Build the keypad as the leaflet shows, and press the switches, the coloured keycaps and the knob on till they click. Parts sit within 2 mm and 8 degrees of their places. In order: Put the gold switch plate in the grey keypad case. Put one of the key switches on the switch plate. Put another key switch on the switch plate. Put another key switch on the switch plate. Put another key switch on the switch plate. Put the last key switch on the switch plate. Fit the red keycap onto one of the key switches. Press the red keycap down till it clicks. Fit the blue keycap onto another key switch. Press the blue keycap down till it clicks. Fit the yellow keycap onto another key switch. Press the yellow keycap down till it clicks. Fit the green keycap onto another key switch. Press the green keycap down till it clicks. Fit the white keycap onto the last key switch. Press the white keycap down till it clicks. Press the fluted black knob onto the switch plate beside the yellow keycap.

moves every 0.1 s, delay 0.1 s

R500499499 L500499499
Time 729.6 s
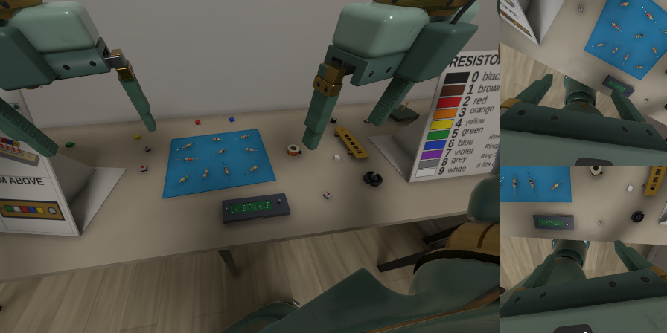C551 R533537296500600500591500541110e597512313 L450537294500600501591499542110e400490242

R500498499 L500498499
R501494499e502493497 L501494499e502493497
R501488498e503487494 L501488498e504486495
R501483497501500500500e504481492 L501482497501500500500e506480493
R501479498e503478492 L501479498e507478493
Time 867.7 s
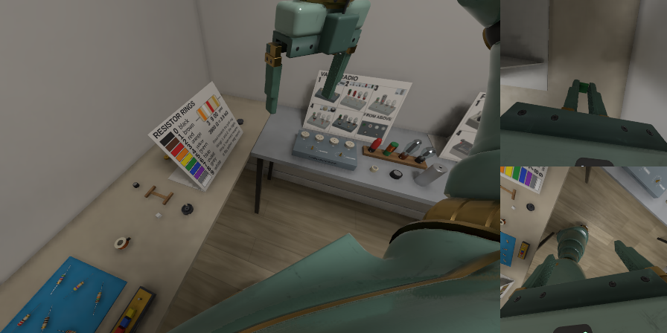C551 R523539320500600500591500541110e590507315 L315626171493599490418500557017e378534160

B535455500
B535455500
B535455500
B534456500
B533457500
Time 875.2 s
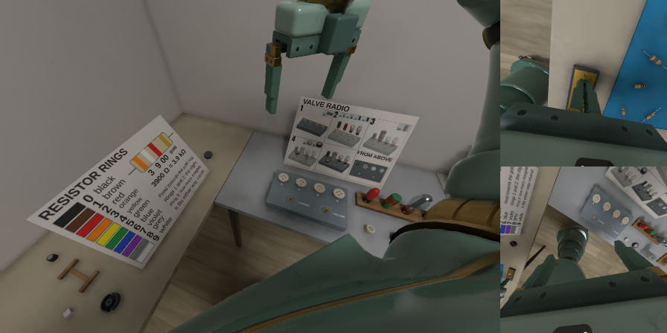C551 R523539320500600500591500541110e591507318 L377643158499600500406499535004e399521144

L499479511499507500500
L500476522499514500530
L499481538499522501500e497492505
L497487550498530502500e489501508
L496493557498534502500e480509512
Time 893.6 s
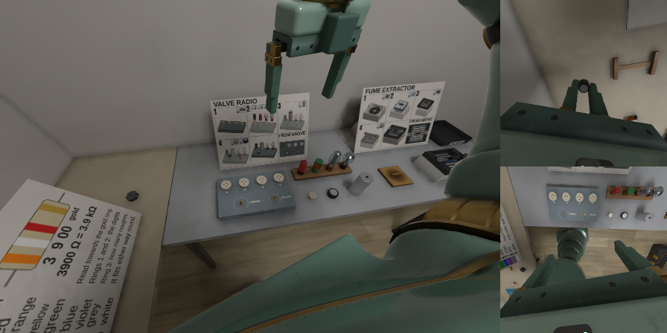C551 R523538320500600500591500541110e591507318 L344631183500600500598500478020e381519163

L500488500
L500495500
hold
hold
hold
B499498503
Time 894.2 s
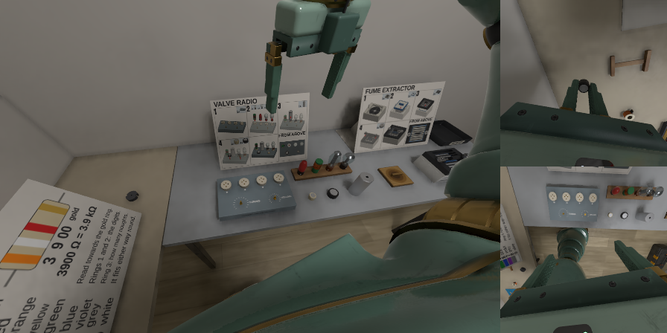C551 R523538320500600500591500541110e591507318 L344627183501600500598499478020e384515161

B495494513
B489487527
B484479541
B481473553
B478469563
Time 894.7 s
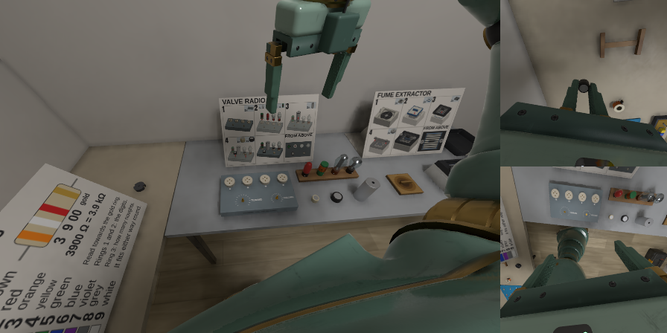C551 R523538320500600500591500541110e592507317 L344627183501600500598499478020e381515165

B475465570
B474463573
B474464573
B475465570
B477468563
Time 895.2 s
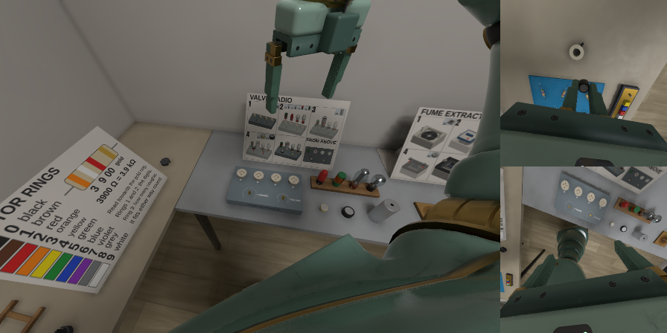C551 R523538320500600500591500541110e591507316 L343627183501600501598499478020e380515166

B480473554
B484480542
B489486528
B495493513
hold
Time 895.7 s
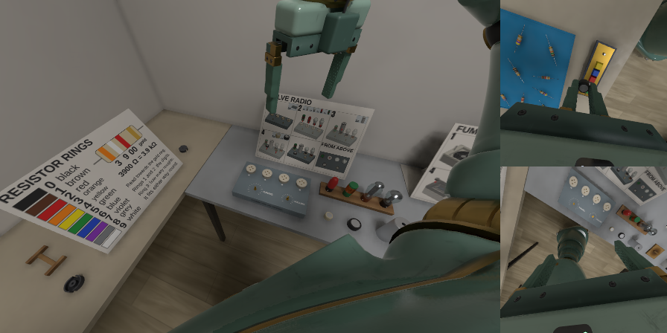C551 R523538320500600500591500541110e591507318 L344627183501600501598500478020e383515163

hold
hold
hold
hold
hold
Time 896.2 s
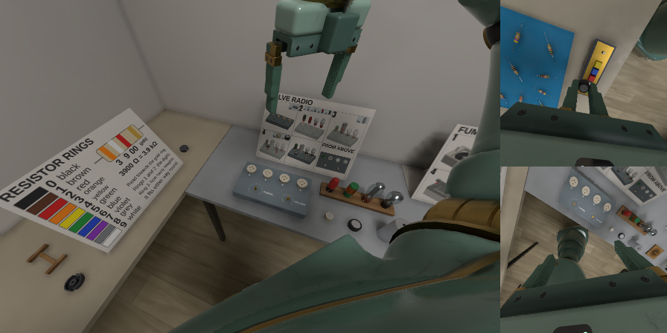C551 R523538320500600500591500541110e591507318 L344627183501600500598499478020e384515162

hold
hold
hold
L503504503500503500500
L505508508500507500500
L511512514500508500500
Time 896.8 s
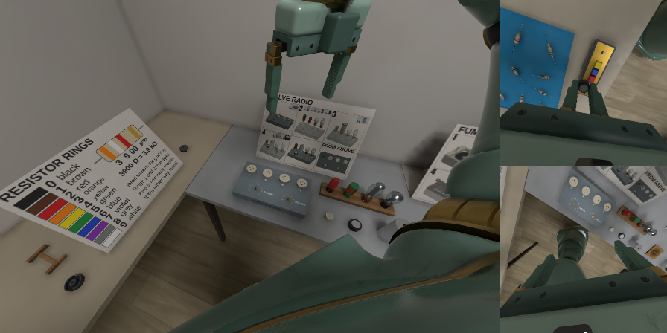C551 R523538320500600500591500541110e591507318 L344627184501600500597499476020e383516162

L517513519500508500500
L522513521500506500500
L522512519
L516512513
L509511507
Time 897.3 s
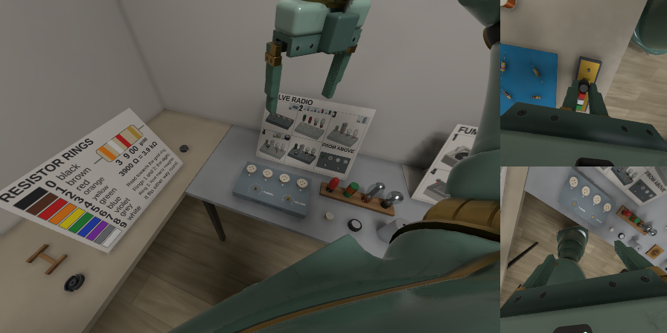C551 R523538320500600500591500541110e591507318 L353634193501600500594499465020e380518165

L504507502
hold
hold
hold
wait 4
L500504500
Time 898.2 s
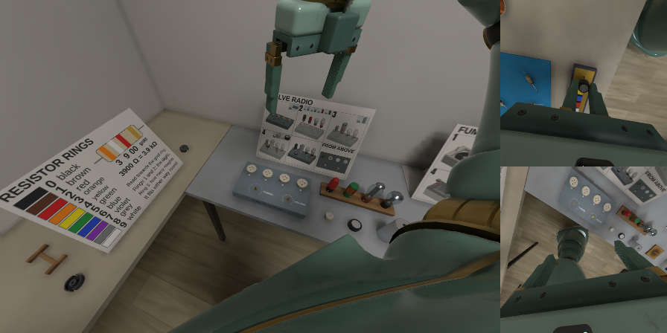C551 R523538320500600500591500541110e591507318 L355637195501600500594499465020e379520166

L500508500
L500508500
L499507500
L500504500
L500502499
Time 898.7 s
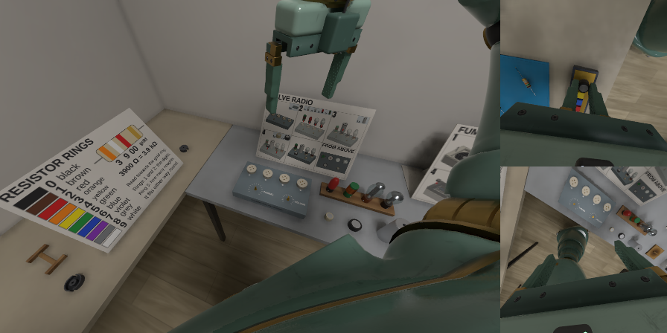C551 R523538320500600500591500541110e591507318 L355641195501600500594499465020e378523168

hold
L500501500
hold
L500501500
L500501500
L500502500
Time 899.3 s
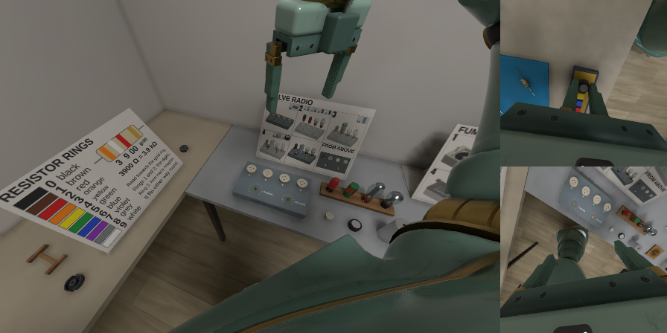C551 R523538320500600500591500541110e591507318 L355642195501600500594499465020e377523168

L500505500
L500507499
L500508499
L500508499
hold
